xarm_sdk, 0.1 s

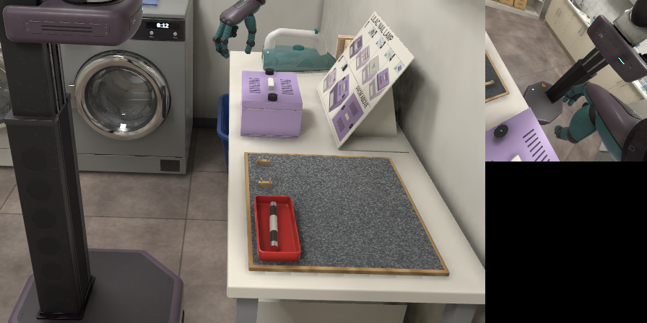R 396 110 222, 0 0 -100, -88 -47 0, 52, tips 14 14 124, 24 80 125, 6 80 125, -10 41 66, -21 39 59. Base. Camera 369 -1260 685, 4 86 -50, 100 -1 5
arm.set_servo_cartesian([396.0, 110.2, 222.4, -179.8, -0.2, -62.2])
arm.set_gripper_position(458)
arm.move_thumb(14.5, 13.5, 123.9)
arm.move_index(23.7, 80.2, 125.2)
arm.move_middle(6.1, 80.4, 125.2)
arm.move_ring(-9.6, 40.6, 65.6)
arm.move_little(-21.3, 38.7, 59.1)
base.move(0.0, 0.0, 0.0)

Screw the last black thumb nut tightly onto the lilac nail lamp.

finish()
